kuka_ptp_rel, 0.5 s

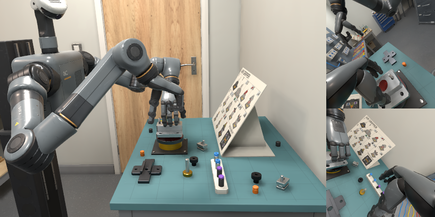R joints 23 56 3 126 65 -94 17, 530 -283 215, 0 -1 -100, 92 39 -1, 61, tips 17 -8 123, 28 96 126, 6 44 75, -13 40 67. L joints 52 37 -41 111 80 -79 -20, 504 -31 120, 1 1 -100, 0 100 1, 60, tips 17 -8 124, 27 -84 125, 6 -85 125, -16 -85 121. Torso joints 627. Base. Camera 596 -1046 467, -10 95 -28, 99 9 -6

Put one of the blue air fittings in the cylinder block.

R: PTP_REL {A1 10.56, A2 -5.92, A3 -20.62, A4 -10.14, A5 -20.11, A6 3.83, A7 18.41}
R: GRIP(31.0)
R: SET_thumb({thumb_x 0.2, thumb_y 16.8, thumb_z 0.3})
R: SET_index({index_x -1.6, index_y -18.8, index_z 0.0})
L: PTP_REL {A1 -1.36, A2 10.22, A3 10.93, A4 8.92, A5 2.58, A6 -4.49, A7 14.71}
L: GRIP(59.1)
